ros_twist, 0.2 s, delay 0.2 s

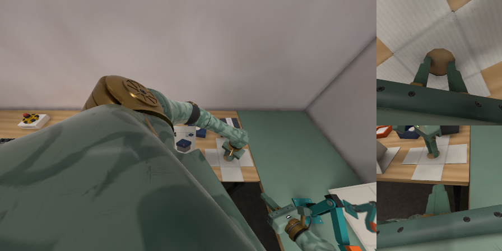R 407 9 898, 15 85 -50, 99 -17 0, 0. L 433 254 813, 0 0 -100, -30 95 0, 32. Base. Head 63 51. Camera 60 68 1527, 29 56 -78, 89 -46 0

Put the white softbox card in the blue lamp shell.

right_twist: {linear: {x: 0.000, y: 0.000, z: 0.000}, angular: {x: 0.00, y: 0.00, z: 0.00}}
right_gripper: {position: 0.000}
left_twist: {linear: {x: -0.003, y: -0.001, z: -0.009}, angular: {x: 0.00, y: 0.00, z: 0.00}}
left_gripper: {position: 0.032}
cmd_vel: {linear: {x: 0.000, y: 0.000}, angular: {z: 0.00}}
head: {pan: 0.00, tilt: 0.00}
